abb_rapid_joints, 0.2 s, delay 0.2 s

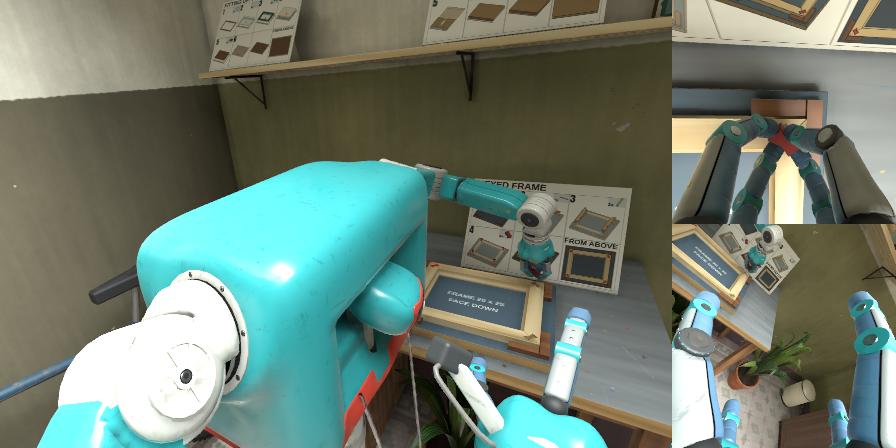R joints 26 55 -11 140 98 -48 71, 330 -109 356, 19 95 -24, 98 -17 7, 126, tips 0 -73 123, 72 0 123, 0 72 123, -72 0 123. L joints -16 75 4 114 -127 86 66, 298 596 86, 8 33 -94, 67 69 29, 3, tips 0 9 123, 16 0 123, 0 -8 123, -16 0 123. Torso joints 542. Base. Camera 290 -379 620, -50 78 -39, 86 51 -8
T_ROB_R: MoveAbsJ [26.0,55.4,-11.4,140.1,98.1,-48.5,71.4], vmax, fine, tool0;
T_ROB_R: g_MoveTo 126.1;
T_ROB_R: Set_thumb [0.0,-72.6,123.2];
T_ROB_R: Set_index [72.4,0.0,123.3];
T_ROB_R: Set_middle [0.0,72.4,123.3];
T_ROB_R: Set_ring [-72.4,0.0,123.3];
T_ROB_L: MoveAbsJ [-15.5,75.4,3.6,113.6,-126.9,86.4,66.2], vmax, fine, tool0;
T_ROB_L: g_MoveTo 3.3;
T_ROB_L: Set_thumb [0.0,9.0,122.8];
T_ROB_L: Set_index [15.8,0.0,123.1];
T_ROB_L: Set_middle [0.0,-7.7,123.1];
T_ROB_L: Set_ring [-16.2,0.0,123.2];
Set_torso [542.1];
Set_base [0.0,0.0,0.0];

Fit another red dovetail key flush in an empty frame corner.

T_ROB_R: MoveAbsJ [26.0,55.3,-11.4,140.0,98.2,-48.5,71.3], vmax, fine, tool0;
T_ROB_L: MoveAbsJ [-11.9,74.8,-0.1,112.4,-128.1,86.4,64.9], vmax, fine, tool0;
T_ROB_L: g_MoveTo 0.0;
T_ROB_L: Set_thumb [0.0,-1.6,116.7];
T_ROB_L: Set_index [-1.2,3.0,114.1];
T_ROB_L: Set_middle [0.0,8.7,112.7];
T_ROB_L: Set_ring [0.9,2.0,114.2];
Set_base [0.1,0.0,0.0];
